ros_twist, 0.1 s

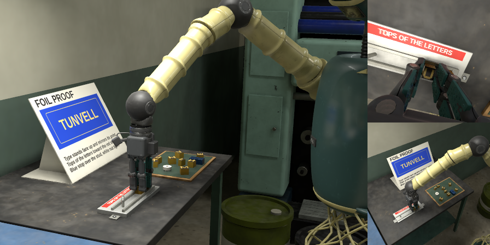R 755 202 47, 0 1 -100, -34 -94 -1, 27. Base. Camera 632 1560 536, 0 -98 -22, -100 -1 2

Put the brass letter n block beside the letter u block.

twist: {linear: {x: -0.048, y: -0.074, z: 0.075}, angular: {x: -0.01, y: -0.09, z: 0.35}}
gripper: {position: 0.027}
cmd_vel: {linear: {x: 0.000, y: 0.000}, angular: {z: 0.00}}
